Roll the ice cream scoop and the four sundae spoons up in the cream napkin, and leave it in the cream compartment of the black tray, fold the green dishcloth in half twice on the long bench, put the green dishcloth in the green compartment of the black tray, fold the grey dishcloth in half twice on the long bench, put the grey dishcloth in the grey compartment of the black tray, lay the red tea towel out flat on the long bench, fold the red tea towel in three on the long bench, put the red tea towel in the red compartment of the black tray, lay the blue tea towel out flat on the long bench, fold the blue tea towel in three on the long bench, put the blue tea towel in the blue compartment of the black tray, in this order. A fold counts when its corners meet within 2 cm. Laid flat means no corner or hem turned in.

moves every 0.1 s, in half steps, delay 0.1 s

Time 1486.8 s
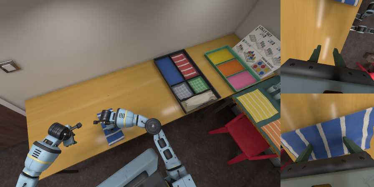C562 R454779326500600500460500592100e529716308 L405743293500600500541500409041e381696220

R501506498500530500500
R501506498500530500500
R501504498500530500500
R501506498500530500500
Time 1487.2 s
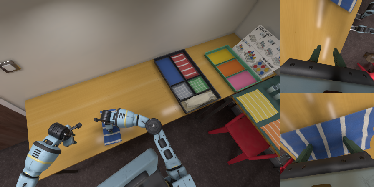C562 R454779325499600500482500598100e529716308 L405743293500600500541500409041e381696220

R501506498500530500500
R503504499500530500500
R503506499500532500500
R501506498500532500500
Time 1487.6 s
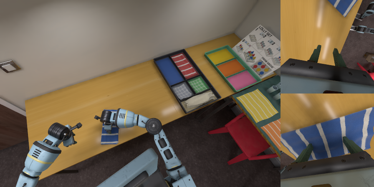C562 R455779325499600500504500600100e530716308 L405743293500600500541500409041e381696220

R501504498500530500500
R501504498500530500500
R501506498500530500500
R501506498500530500500
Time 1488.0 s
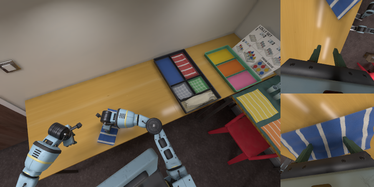C562 R455779325499600500526500596100e530715308 L405743293500600500541500409041e381696220

R501504498500530500500
R501504498500532500500
R500504500500532500500
R502504501500530500500
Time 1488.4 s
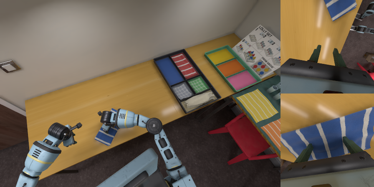C562 R455779324499600501547500588100e530715308 L405743293500600500541500409041e381696220

R503506499500530500500
R501506498500530500500
R501504498501530498500
R501504498501532498500
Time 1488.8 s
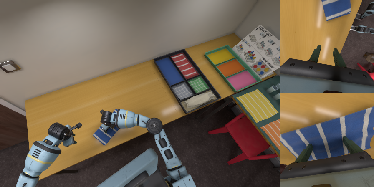C562 R455779324499600501565500576100e531715308 L405743293500600500541500409041e381696220

R501506498500532500500
R503506499500530500500
R503506499500530500500
R503506499498530499500
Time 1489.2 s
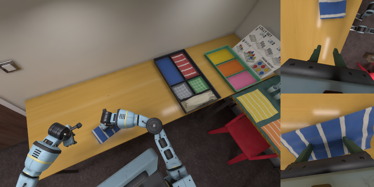C562 R455779324499600501581500559100e530714308 L405743293500600500541500409041e381696220

R503504499498528499500
R501506498500522500500
R501506498500514500500
hold
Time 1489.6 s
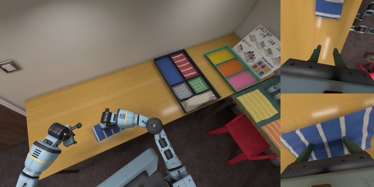C562 R455779323500600501591500542100e531714308 L405743293500600500541500409041e381696220

hold
R501506498
R502506494
R507504488
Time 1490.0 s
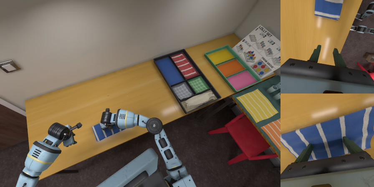C562 R456779323500600501592500540100e531714308 L405743293500600500541500409041e381696220

R510506480
R512506475
R511504472
R511504472
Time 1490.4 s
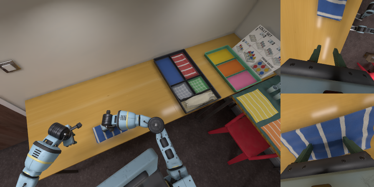C562 R458779319500600501592500540100e533713309 L405743293500600500541500409041e381696220

R513506473498502499500
R513506473
R513504473
R513504471
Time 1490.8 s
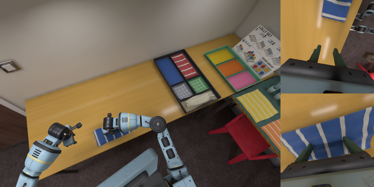C562 R460779314500600501592500539100e536712310 L405743293500600500541500409041e381696220

R513506473
R513506473
R513504473500502500500
R513504471
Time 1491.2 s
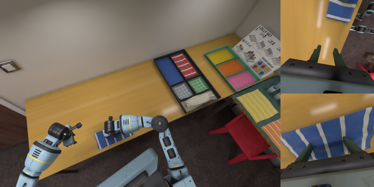C562 R462779308500600501592500539100e538711310 L405743293500600500541500409041e381696220

R513506471
R513504473
R511504472
R511504472498500499500
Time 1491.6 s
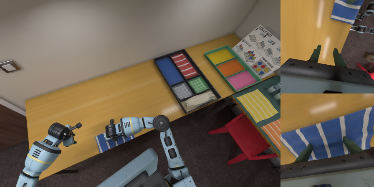C562 R465779303499600502593500538100e540710311 L405743293500600500541500409041e381696220

R511506476
R508504484
hold
R501504496
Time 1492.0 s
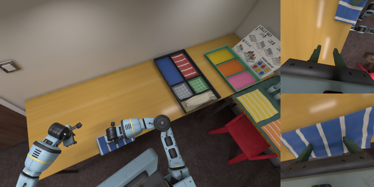C562 R467779299500600501593500538100e541709311 L405743293500600500541500409041e381696220

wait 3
R501492498498498499500 L506510496500500500505
R503476499498496499500 L515520489502500501509e497500492
R506456500498492499500 L525530484e495502492
R513448501499486497503 L533534483
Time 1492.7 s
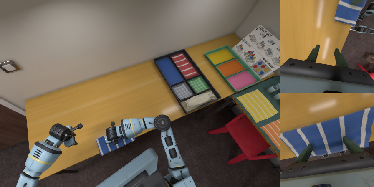C562 R467777298500600500592500539100e542709311 L406745292500600500540500409050e381696219

R514460501500478500503 L528528487
R518482503500470500492 L523520492502500501504
R519492505501466498500 L522514493
R521498506503466499494 L522512493502500501500
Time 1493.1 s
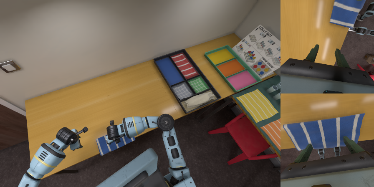C562 R470769299500600500585500553098e545705311 L412751289499600501541501409054e380697219

R521498506502466501500 L522512493
R521498506502466501500 L523512496502500501504
R523498507503466499500 L525512497
R525498508501466498495 L523512496502500501500
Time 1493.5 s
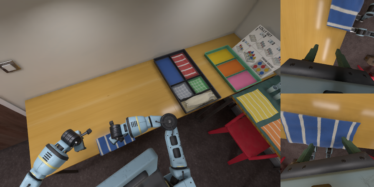C562 R475768300500600502568498573092e550705312 L417754288499600503541503409058e380698219

R523496507500464500500 L524512494504500501500
R521496508502466501500e525496501 L524512494504500501504
R521498506502466501500e523494501 L522512493502500501500e505496504
R519496505503466499495 L520510493
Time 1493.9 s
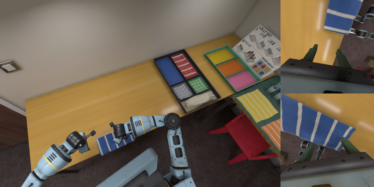C562 R480768302500600503546497589087e555705313 L423756287498600505541505409062e380699221

R519494507502466501500 L523510492502500501500
R521500508500466500500 L523516490502500501504
R522500504503466499500 L523514492504500501500
R523500502504466500496 L524514492506500502500
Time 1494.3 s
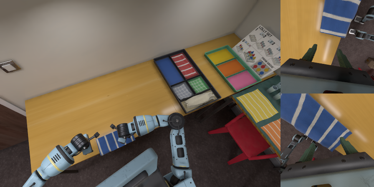C562 R484767303499600504522496597082e560706313 L427759285497600506541507409066e381698221

R523502501509466499500 L528516489507500503500
R525506497511468500500 L533518487509500504504
R524508492513468501500 L536520486509500504500
R524508492513468501500 L533518487509500504500
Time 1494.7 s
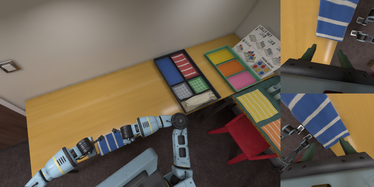C562 R489768303497600510496490599078e566706314 L433763283495599512540513409070e382698223

R523508492513468501500e522494498 L533520487509500504500
R520510493513468501496 L533522487509500504504
R520514493513470501500 L531524486511500504500
R520520493514472501503 L527532487512500507503
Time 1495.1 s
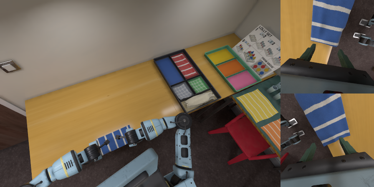C562 R494769302493598518473480594073e571705313 L441767280492598519540521411074e384697226

R513528494521484506500 L516538491520500510500
R507542494528494511500 L507546492527500513500
R501542498532500512500 L501544496531500514500
R499532504532500512500e481518505 L500536500531500514500
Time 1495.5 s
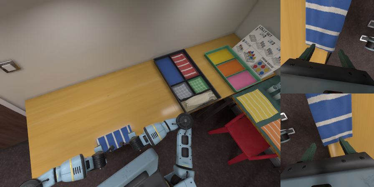C562 R497776300486594532462465585076e573709314 L445775278485593533538536415077e386700230

R496522511531500514500e483516504 L496524509532500512500e514518520
R493514517529500513493e483518504 L492514516530500512493
R489504524524500511500e489512502 L491502524524500511500e509508514
R487502527517500507496e493508502 L489502524514500508496e506504511
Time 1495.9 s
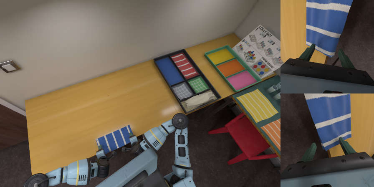C562 R496781302477582553467442575069e569713315 L444781280476581553533558426070e388704234

R491494518 L493492517509500504500
R499496502502500501492 L499496502502500501491
R504488495 L502490494
R504480495500500500492 L502482494500500500492
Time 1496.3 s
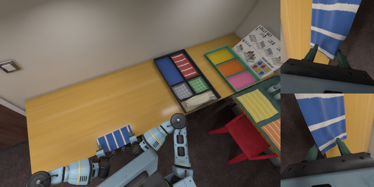C562 R494781306474577559468436570057e569713315 L442780283473576559531565430057e389705235

R503480493 L505482493
R503482493500500500493 L505482493500500500493
R505486493 L503484497
R502490494 L501488498
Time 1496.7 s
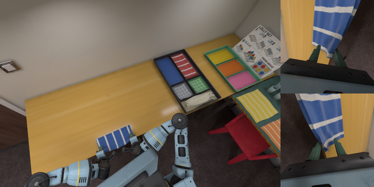C562 R495777304474577559468436570042e569711314 L443777281473576559531565430042e389702234

hold
R500498500 L498498499
hold
hold
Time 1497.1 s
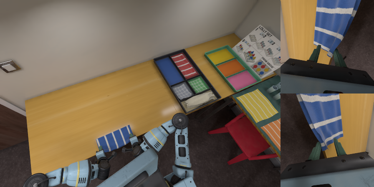C562 R495775304474577559469436570042e569710314 L443775281473576559531565430042e389701234

hold
R500498500
R499494502
R499490504
R497490503
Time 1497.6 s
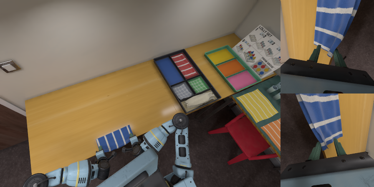C562 R495774304474577559468436570042e570710314 L443775281473576559531565430042e389701234

R499490504
R499488504
R499490504
R499494502
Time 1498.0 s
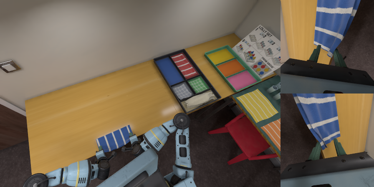C562 R495772305474577559469436570042e570708314 L443775281473576559531565430042e389701234

hold
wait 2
R499498502
R497494503
R496492505
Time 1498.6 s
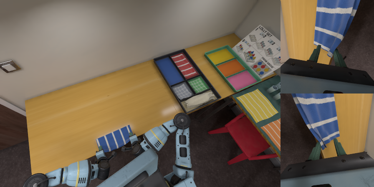C562 R495771305474577559468436570042e571708314 L443775281473576559531565430042e389701234

R495492507
R496498509499500502500
R496506509
R498512506
